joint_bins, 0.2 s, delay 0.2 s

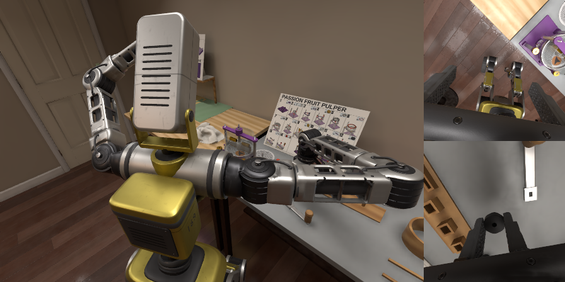R joints 90 84 -100 120 -95 82 -13, 342 -362 78, -1 0 -100, -76 65 0, 28. L joints 132 33 -88 86 -54 115 -118, 375 150 437, 0 0 -100, 0 -100 0, 110. Torso joints 363. Base. Camera -339 -269 704, 78 31 -54, 31 -95 -10

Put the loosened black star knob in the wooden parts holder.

119 124 123 123 120 116 138 0 128 128 128 128 128 128 128 255 128 128 128 128
